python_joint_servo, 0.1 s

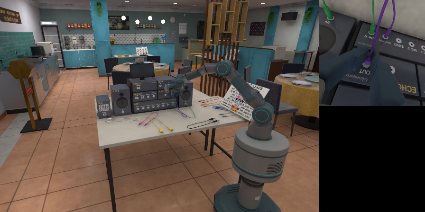R joints -43 41 76 -41 37 66, 661 461 947, 64 6 -77, -9 100 0, 10. Torso joints 65. Base. Camera -1007 956 1511, 91 -20 -36, -21 -98 -1
arm.servo_j([-0.758, 0.711, 1.326, -0.716, 0.650, 1.147])
arm.gripper.move(0.010)
torso.move(0.065)
base.move(0.000, 0.000, 0.000)

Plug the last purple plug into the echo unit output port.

arm.servo_j([-0.753, 0.721, 1.311, -0.714, 0.650, 1.139])
arm.gripper.move(0.000)
